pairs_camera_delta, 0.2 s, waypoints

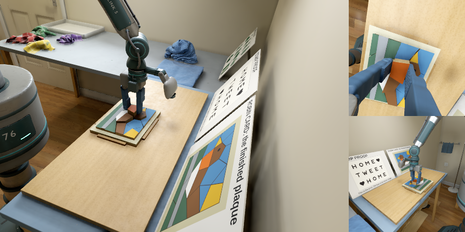R -142 -25 864, -9 81 58, 95 25 -20, 34. Camera 554, 9 -81 -58

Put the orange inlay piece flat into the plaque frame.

position x=+0 y=+0 z=+0 rotation rx=-0.4 ry=-0.4 rz=-0.3 grip=+5
